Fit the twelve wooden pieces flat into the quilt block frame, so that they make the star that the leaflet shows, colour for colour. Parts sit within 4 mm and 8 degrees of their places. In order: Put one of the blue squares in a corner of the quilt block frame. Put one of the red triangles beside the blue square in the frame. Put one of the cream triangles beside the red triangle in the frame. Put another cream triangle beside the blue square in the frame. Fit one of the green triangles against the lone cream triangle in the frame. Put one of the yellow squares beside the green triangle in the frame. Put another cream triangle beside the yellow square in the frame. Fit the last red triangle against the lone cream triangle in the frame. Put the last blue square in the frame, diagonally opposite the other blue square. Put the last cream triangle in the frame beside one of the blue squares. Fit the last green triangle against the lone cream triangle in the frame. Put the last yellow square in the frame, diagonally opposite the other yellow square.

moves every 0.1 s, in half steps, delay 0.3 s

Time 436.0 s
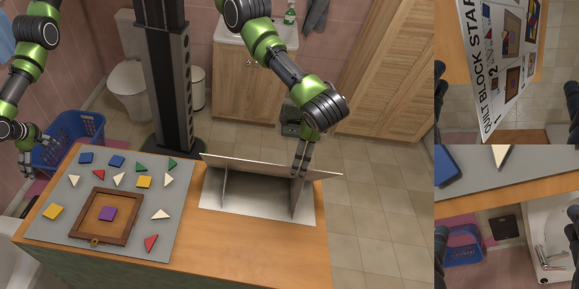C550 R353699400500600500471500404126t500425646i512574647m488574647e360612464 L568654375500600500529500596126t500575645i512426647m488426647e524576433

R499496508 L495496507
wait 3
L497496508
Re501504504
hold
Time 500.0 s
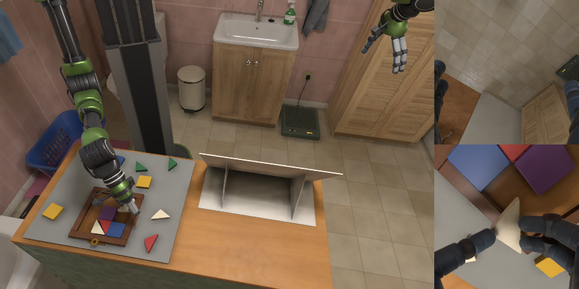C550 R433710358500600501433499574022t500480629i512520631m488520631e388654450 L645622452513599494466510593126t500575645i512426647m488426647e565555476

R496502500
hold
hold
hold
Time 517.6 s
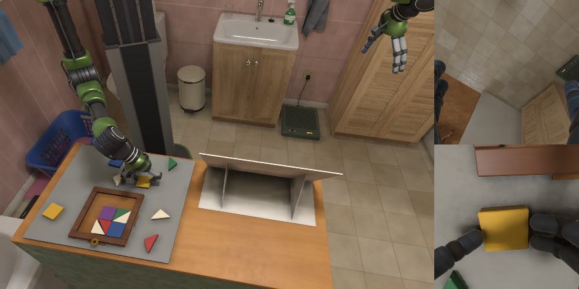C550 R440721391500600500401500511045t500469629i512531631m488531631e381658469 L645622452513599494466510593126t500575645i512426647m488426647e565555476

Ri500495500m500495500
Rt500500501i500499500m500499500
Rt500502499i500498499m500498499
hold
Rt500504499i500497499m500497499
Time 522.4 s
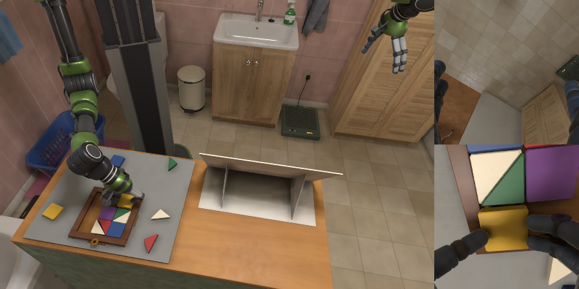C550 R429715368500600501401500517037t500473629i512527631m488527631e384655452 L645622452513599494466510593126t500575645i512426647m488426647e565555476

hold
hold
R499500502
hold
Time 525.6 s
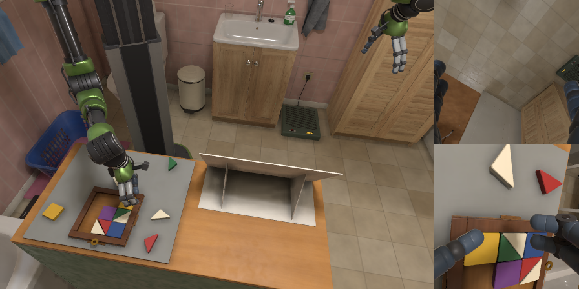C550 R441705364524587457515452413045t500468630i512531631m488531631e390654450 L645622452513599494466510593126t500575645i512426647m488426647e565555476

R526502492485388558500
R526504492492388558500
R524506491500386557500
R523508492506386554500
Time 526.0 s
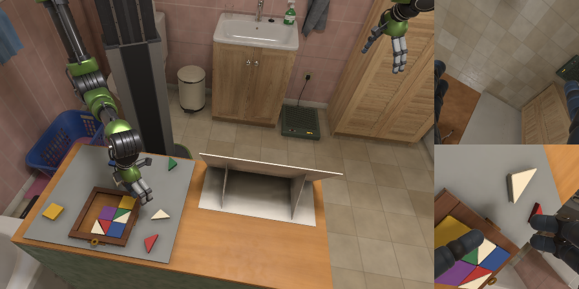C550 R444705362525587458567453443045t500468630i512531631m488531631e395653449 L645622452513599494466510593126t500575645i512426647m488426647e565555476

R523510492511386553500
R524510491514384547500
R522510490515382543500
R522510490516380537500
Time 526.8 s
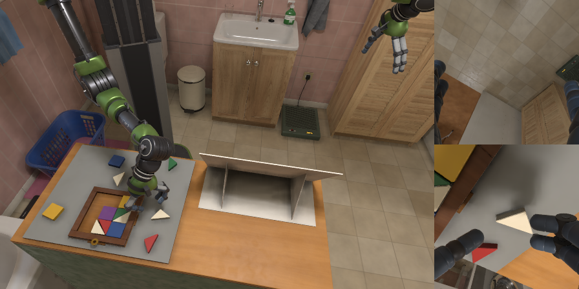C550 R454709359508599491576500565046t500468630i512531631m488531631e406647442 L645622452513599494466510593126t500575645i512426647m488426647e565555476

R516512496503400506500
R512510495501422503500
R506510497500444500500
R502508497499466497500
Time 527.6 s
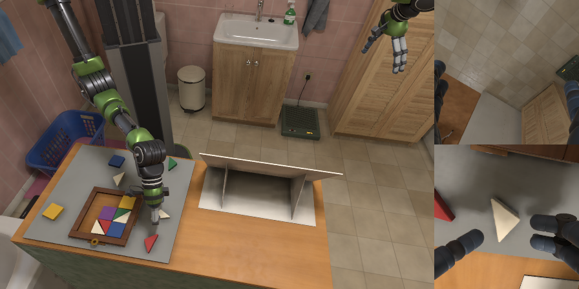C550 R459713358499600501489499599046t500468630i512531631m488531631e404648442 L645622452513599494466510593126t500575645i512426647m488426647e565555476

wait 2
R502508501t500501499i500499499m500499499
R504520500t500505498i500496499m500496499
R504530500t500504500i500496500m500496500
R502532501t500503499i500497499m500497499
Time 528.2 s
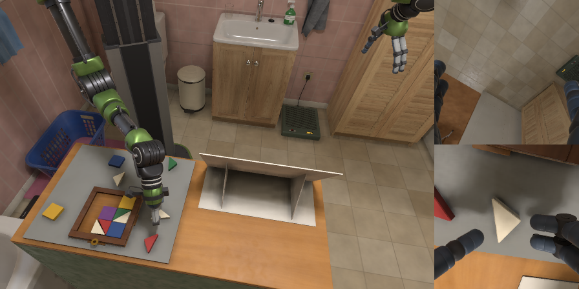C550 R459713358500600501488499599046t500468630i512531631m488531631e403648443 L645622452513599494466510593126t500575645i512426647m488426647e565555476

R499528502t500508497i500493498m500493498
R496522502t500501500i500499500m500499500
R496514502t500505498i500496499m500496499
Rt500497502i500501501m500501501
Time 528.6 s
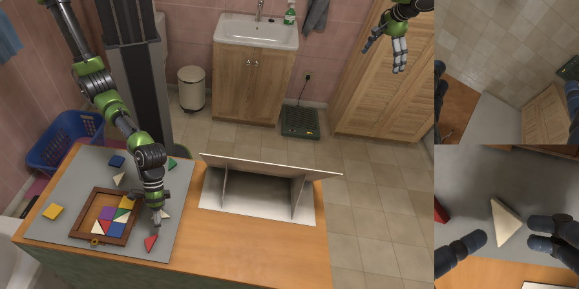C550 R460717358500600501488499599038t500472629i512528630m488528630e404648442 L645622452513599494466510593126t500575645i512426647m488426647e565555476

R497502501t500498502
hold
Rm500501501
hold
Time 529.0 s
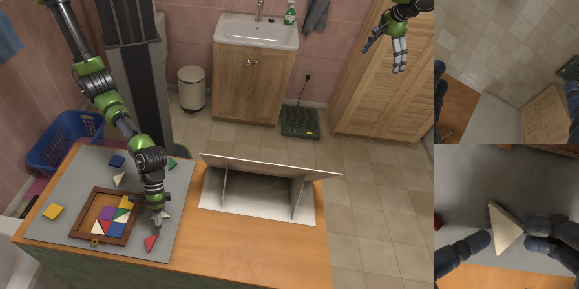C550 R460720358500600501488499599031t500476627i512524629m488524629e404647441 L645622452513599494466510593126t500575645i512426647m488426647e565555476

hold
Rt500505500i500496500m500495500
hold
Rt500505500i500496501m500495500
Rt500505500i500496501m500495500
Rt500505500i500495500m500495500
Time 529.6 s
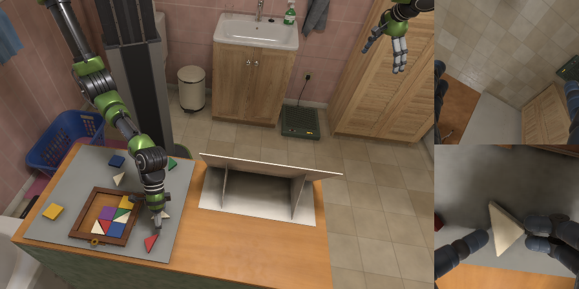C550 R460721358500600501488499599035t500474630i512525630m488526631e404647441 L645622452513599494466510593126t500575645i512426647m488426647e565555476

Rt500505500i500495500m500495500
Rt500503500i500495500m500495500
Rt500503498i500498499m500498499
Rt500508495i500494496m500494496
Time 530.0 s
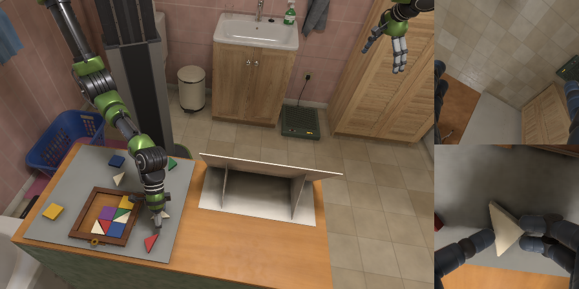C550 R460721358500600501488499599021t500481630i512520631m488519631e404647441 L645622452513599494466510593126t500575645i512426647m488426647e565555476

Rt500512492i500491494m500491494
Rt500510494m500492495
R497498501t500511493i500490495m500490495
R497496501t500512493
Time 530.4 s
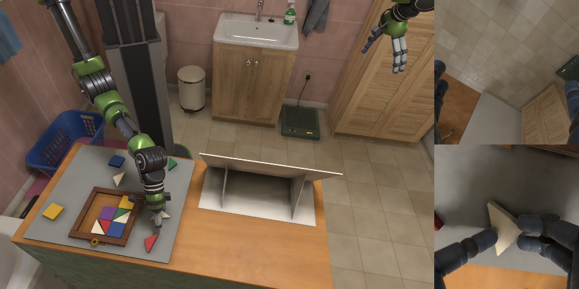C550 R460720358500600501488499599017t500483629i512518631m488517631e404647441 L645622452513599494466510593126t500575645i512426647m488426647e565555476

R499494502i500489495
Rm500489495
R499494502
hold
R497496501
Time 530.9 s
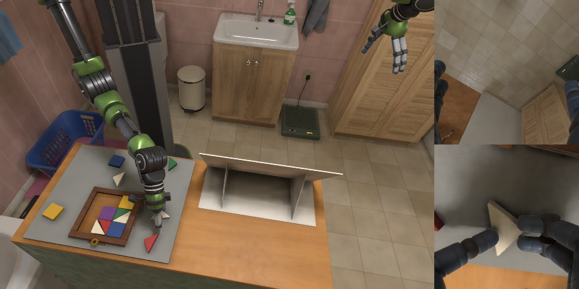C550 R460720358500600501488499599017t500483628i512518631m488517631e404647441 L645622452513599494466510593126t500575645i512426647m488426647e565555476

R497494501
R497490501
R497482501
R496474502
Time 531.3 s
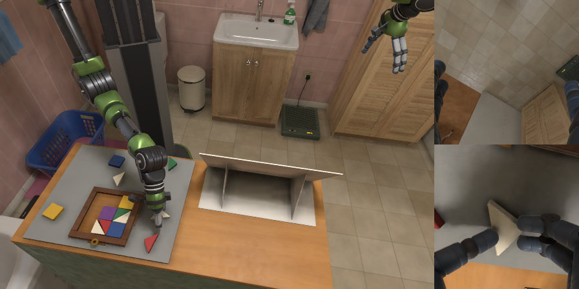C550 R460720358500600501488499599017t500483628i512518631m488517631e404647441 L645622452513599494466510593126t500575645i512426647m488426647e565555476

R496468502
R495464504
R495470504
R496480502
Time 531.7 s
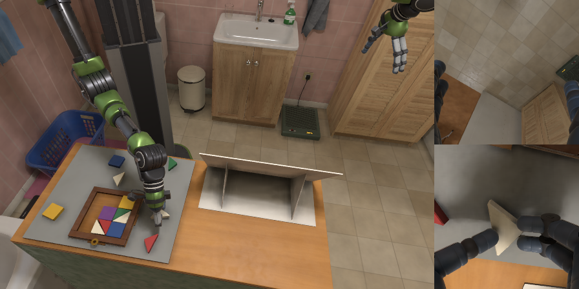C550 R460717358500600501488499599017t500483628i512518631m488517631e404648442 L645622452513599494466510593126t500575645i512426647m488426647e565555476

hold
hold
hold
hold
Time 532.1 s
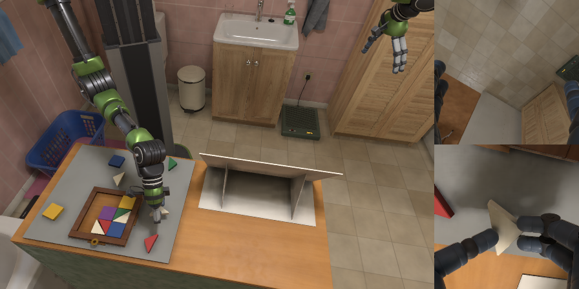C550 R460713358500600501488499599017t500483628i512518631m488517631e403648443 L645622452513599494466510593126t500575645i512426647m488426647e565555476

R486492504500510500500
R472488509500520500500
R444484521499542502500
R418486531497562501500
R392488540497582501500
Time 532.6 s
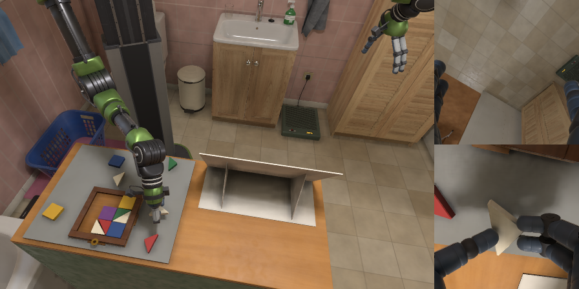C550 R460713358500600501489499599017t500483628i512518631m488517631e403648443 L645622452513599494466510593126t500575645i512426647m488426647e565555476

R376492544497594501500
R369496545496598502500
R370502546496598502500
R385508540497588505500
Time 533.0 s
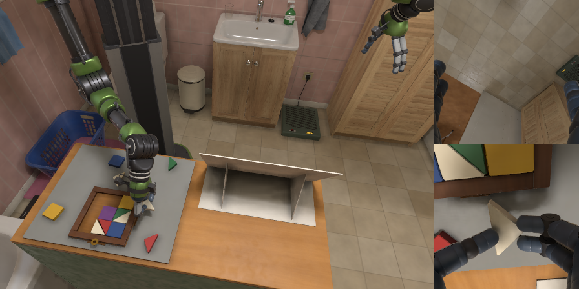C550 R449711362500600500518500598017t500483628i512518631m488517631e398652448 L645622452513599494466510593126t500575645i512426647m488426647e565555476

R402514534498574503500
R431518525500554504500
R453518517499534502500
R473514510501518503500
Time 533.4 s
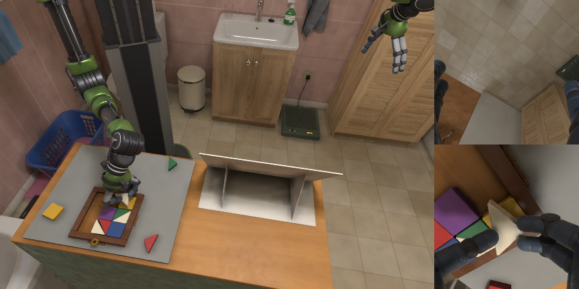C550 R429711369500600498565502576017t500483628i512518631m488517631e391655455 L645622452513599494466510593126t500575645i512426647m488426647e565555476

hold
hold
hold
hold
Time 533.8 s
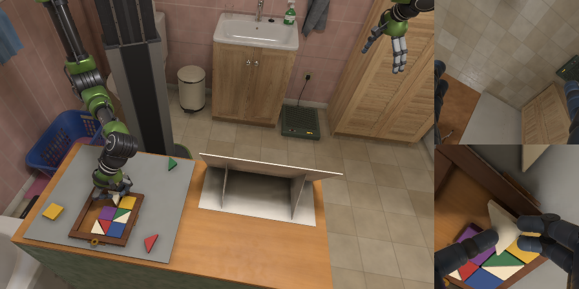C550 R420714372498600498582503558017t500483628i512518631m488517631e389656457 L645622452513599494466510593126t500575645i512426647m488426647e565555476

R500504500
R503508499500502500500
R501510498
R500512500
R497510501
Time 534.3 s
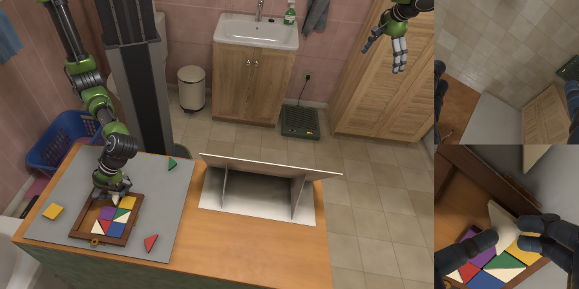C550 R419714372497600498582503557017t500483628i512518631m488517631e389656456 L645622452513599494466510593126t500575645i512426647m488426647e565555476

R497508501
R502506501
R503504502
R505502503
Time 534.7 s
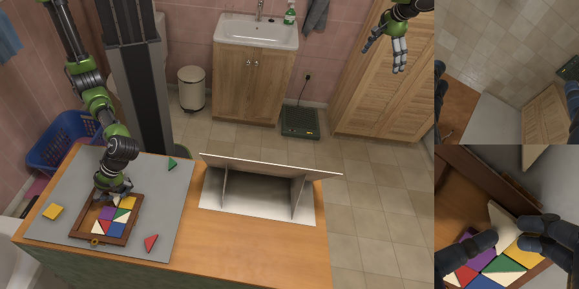C550 R420716371497600498582503556017t500483628i512518631m488517631e390655456 L645622452513599494466510593126t500575645i512426647m488426647e565555476

hold
hold
hold
R497498501
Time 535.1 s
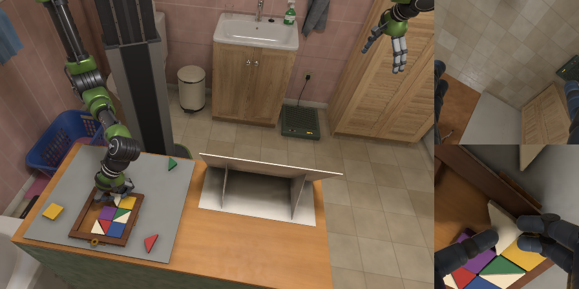C550 R421717372497600498582503556017t500483628i512518631m488517631e390655455 L645622452513599494466510593126t500575645i512426647m488426647e565555476

hold
Rt500506497i500494498m500494498
R498498499t500501500i500499500m500499500
Rt500498500i500502500m500502500
Rt500497500i500503500m500503500
Rt500495500i500505500m500505500
Rt500492501i500506500m500507500
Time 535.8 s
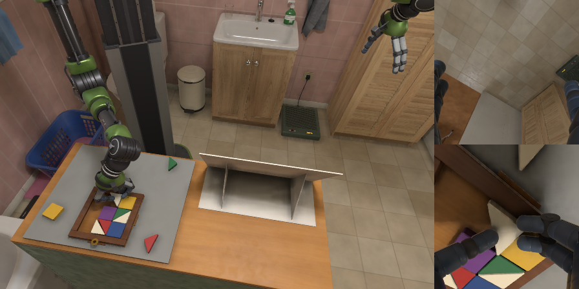C550 R421717372497600498582503556017t500483628i512518631m488517631e390655455 L645622452513599494466510593126t500575645i512426647m488426647e565555476

hold
hold
hold
Rt500499500
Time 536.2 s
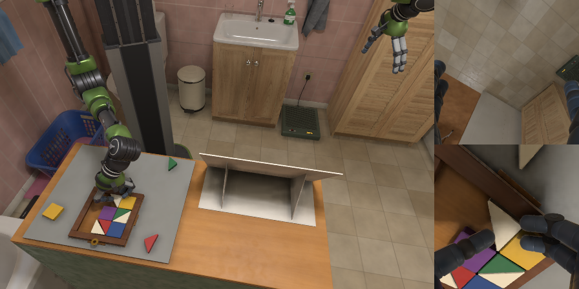C550 R421717371497600498582503556026t500479629i512522631m488522631e390655455 L645622452513599494466510593126t500575645i512426647m488426647e565555476

R497490501t500499500
R497476501
R500462496491516495500
R506456490479542488500
R514454483469568478500
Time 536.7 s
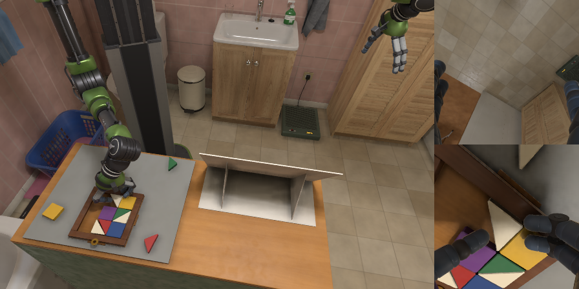C550 R421717371497600498582503557034t500474629i512525631m488525631e390655455 L645622452513599494466510593126t500575645i512426647m488426647e565555476

R520456477463588468500
R525462473462600458500
R524468470466604451500
R525474468472604445500
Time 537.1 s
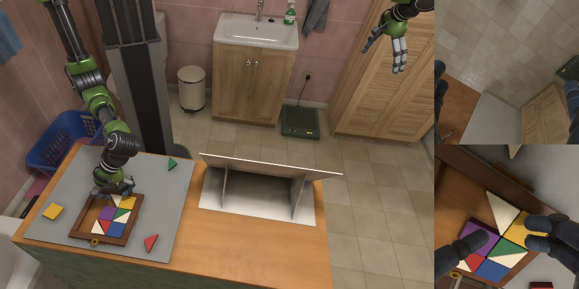C550 R422710370501599490591503541034t500474629i512525631m488525631e390655456 L645622452513599494466510593126t500575645i512426647m488426647e565555476

R525476468479604440500
R526478466488604436500
R527482465500604436500
R527486465512602435500
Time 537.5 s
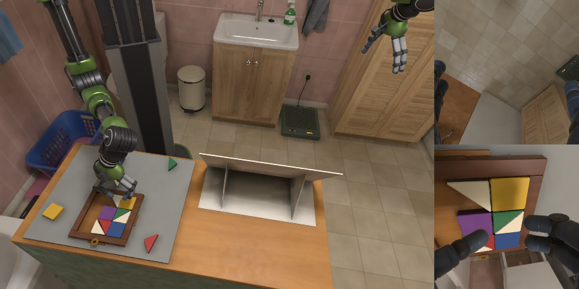C550 R427705364514593466598481488034t500474629i512525631m488525631e390655455 L645622452513599494466510593126t500575645i512426647m488426647e565555476

R527490465521602436500
R528492463529602441500
R530498464536604445500
R532500461544604451500
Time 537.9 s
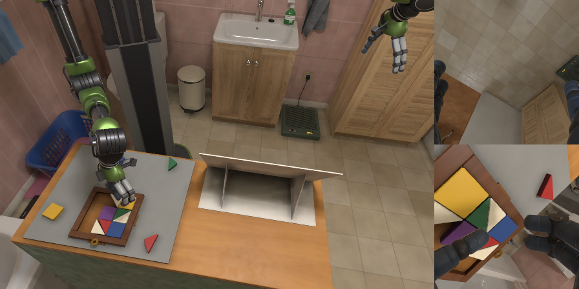C550 R432702359522585452564451441034t500474629i512525631m488525631e390654451 L645622452513599494466510593126t500575645i512426647m488426647e565555476

R532504461549604459500
R533504462554604466500
R532508463556606474500
R532510463556608483500
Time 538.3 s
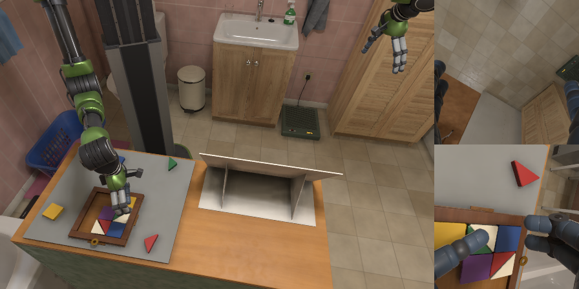C550 R437702352521587455504453412034t500474629i512525631m488525631e392651442 L645622452513599494466510593126t500575645i512426647m488426647e565555476

R531510462554610490500
R530510464549612495500
R531508465542616499500
R531508465534616501500
